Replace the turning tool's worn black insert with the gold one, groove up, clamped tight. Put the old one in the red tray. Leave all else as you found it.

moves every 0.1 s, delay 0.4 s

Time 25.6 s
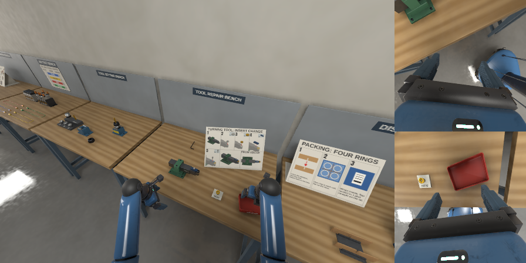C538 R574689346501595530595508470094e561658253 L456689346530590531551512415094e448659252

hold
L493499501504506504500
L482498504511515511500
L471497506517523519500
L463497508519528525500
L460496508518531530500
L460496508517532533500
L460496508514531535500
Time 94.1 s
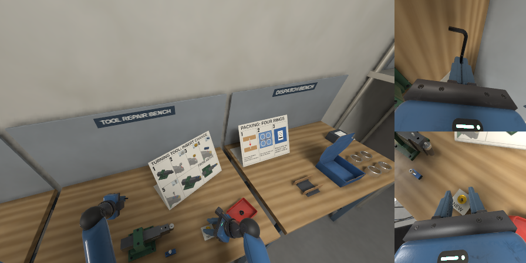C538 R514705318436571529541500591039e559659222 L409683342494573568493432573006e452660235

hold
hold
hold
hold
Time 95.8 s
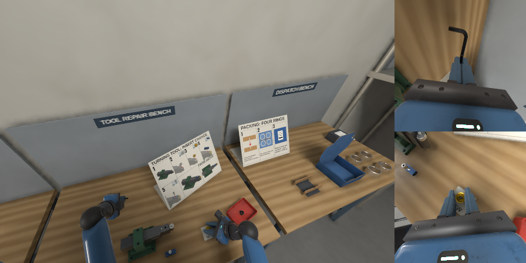C538 R514707318436571529541500591024e559659222 L409683342494573568493432573006e452660235

R451486499499476500500
R450486499500475500500
R450487498500474501500
R451488498500474501500 L500499500501500500500
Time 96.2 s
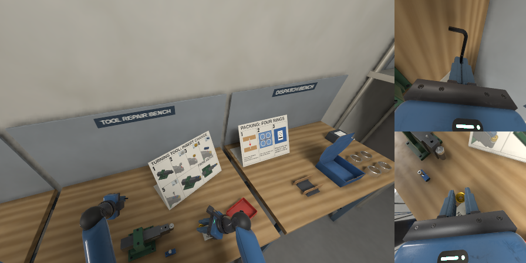C538 R497699318431571510514500599024e558660232 L409683342494573568493432573006e452660235

R459492499500478500500
R470499499500484500500 L500500499
R483503499500491501500
hold
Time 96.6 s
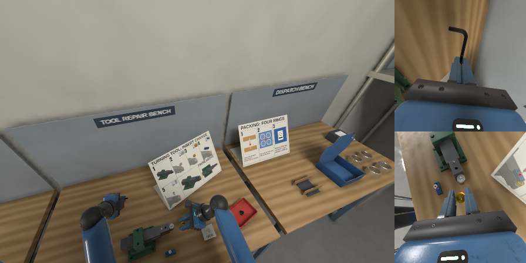C538 R478695317431571486480500598024e551658252 L409683342494573568493431572006e452660235

hold
R501499500500500500500
hold
hold
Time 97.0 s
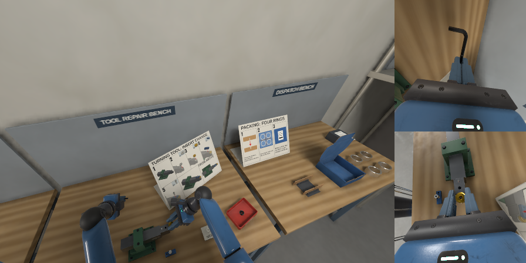C538 R470695316434571475465500594024e545655260 L409683342494572569493431572006e453660235

hold
hold
hold
hold
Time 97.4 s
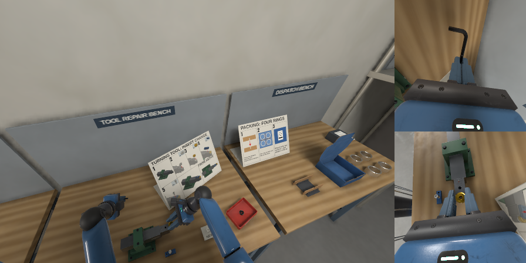C538 R470695317434571475465500594024e545655260 L409683342494572569493431572006e452660235

hold
R500501500
R500503500
R500504500
R500504500
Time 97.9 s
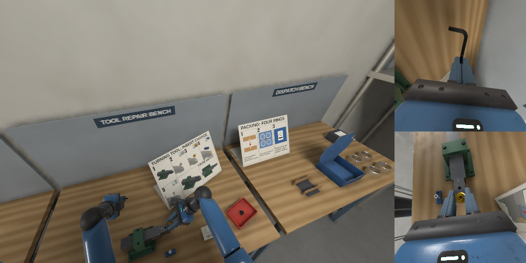C538 R470695317434571475465500594024e545655260 L409683342494572569493431572006e452660235

R500504500
R500504500
R499503500
hold
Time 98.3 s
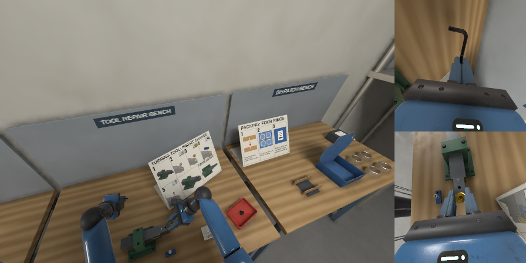C538 R470696317434571475465500594024e545655260 L409683342494572569493431572006e452660235

hold
R500500500
hold
hold
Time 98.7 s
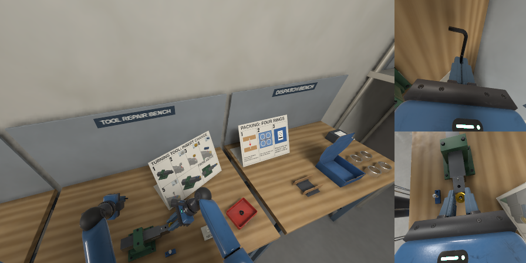C538 R470697317434571475465500594024e545655260 L409683342494572569493431572006e452660235

hold
hold
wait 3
R500500500500500500514
R500500500500500500511
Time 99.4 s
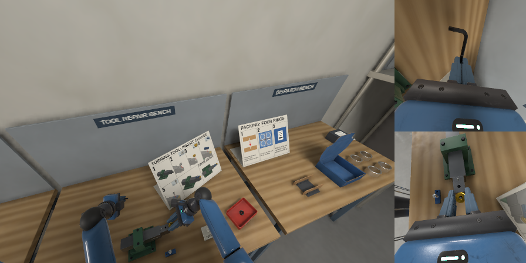C538 R470697317434571475465500594024e545655260 L409683342494572569493431572006e452660235

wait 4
R500498499501499500500
R501492497504495500500
R503488493509489500500
R506491488517477500500
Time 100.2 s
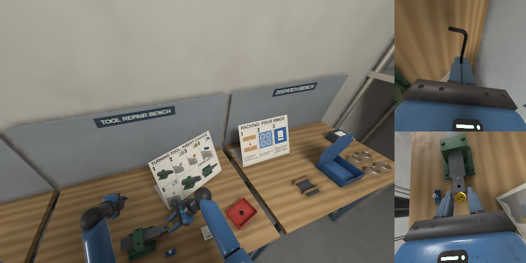C538 R470698317434571475465500594035e545655260 L409683342494572569493431572006e452660235

R509496483525467499500
R509500481528462499500
R509502481526460500500
R508503482525459500500
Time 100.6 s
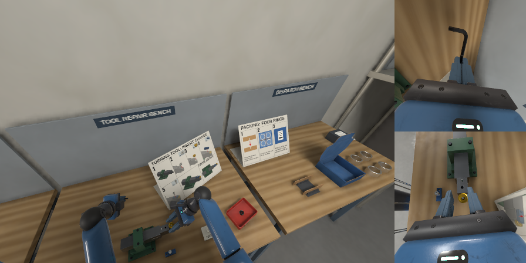C538 R472694313440576474442482580035e545656259 L409683342494572569493431572006e452660235

R507503484524458500500
R505503485522457499500
R503503487521457499500
R502503488520456499500
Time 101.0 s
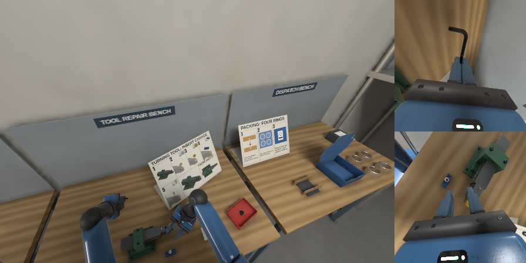C538 R475695306454585475412462530035e545657254 L409683342494572569493431572006e452660235

R501503490518455498500
R499503491517455497500
R497503493516455497500
R495503494514454497500
